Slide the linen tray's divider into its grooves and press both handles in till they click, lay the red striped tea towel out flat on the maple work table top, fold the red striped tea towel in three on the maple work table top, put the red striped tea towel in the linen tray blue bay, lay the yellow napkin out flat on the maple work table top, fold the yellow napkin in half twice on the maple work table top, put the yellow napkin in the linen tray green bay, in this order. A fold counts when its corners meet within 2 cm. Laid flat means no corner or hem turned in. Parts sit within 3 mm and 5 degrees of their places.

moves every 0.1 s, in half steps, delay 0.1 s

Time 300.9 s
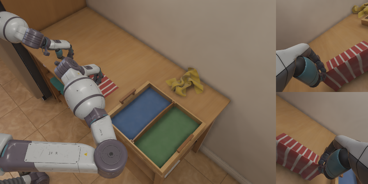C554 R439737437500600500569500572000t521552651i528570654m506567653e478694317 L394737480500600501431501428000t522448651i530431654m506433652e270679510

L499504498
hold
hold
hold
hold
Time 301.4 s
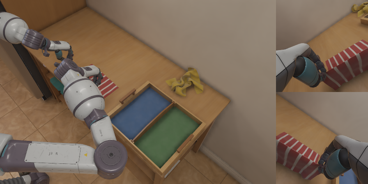C554 R438738437500600500569500572000t521552651i528570654m506567653e478695317 L393738480500600500431500428000t522448651i530431654m506433652e269680510

hold
hold
hold
hold
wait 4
R503504501499500503500 L503502503498500501500
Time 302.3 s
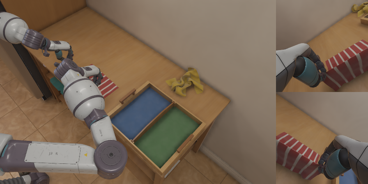C554 R438738437500600500569500572000t521552651i528570654m506567653e478695317 L393738480500600500431500428000t522448651i530431654m506433652e269680510

R509508505495500504500 L507506508497500503500
R516516513490500508500 L517514515494500507500
R523518521487500512500 L523518519491500510500e525496503
R528520526484500515500 L528520526487500512500
R529518529483500517500i501481492 L531516529484500515500
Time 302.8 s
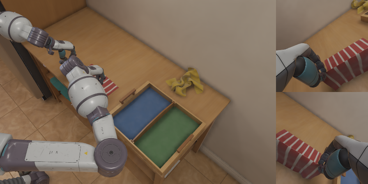C554 R441741439493600493569509572000t521552651i528570654m506567653e478695319 L397741482495600495431493428000t522448651i530431654m506433652e272680510

R531520529483500517500e498498533 L532518530483500516500
R531520529483500516500 L533516530483500516500
R530522527484500515500 L532520530483500516500
R528522526486500514500 L529522529484500515500
R528522526486500514500 L528526527484500515500e543502500
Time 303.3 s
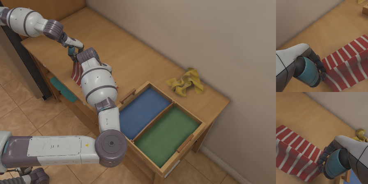C554 R448746445479595478566530569000t522552651i531569654m506567653e477695328 L404745489481596480433472431000t522448651i530431654m506433652e283680510

R528524526486500512500 L526526526486500514500
R526526526487500512500 L528528526486500512500
R525528524489500511500 L526528526487500512500
R524530523489500511500e492504533 L525530524487500512500
R525530520489500511500 L523530525489500511500
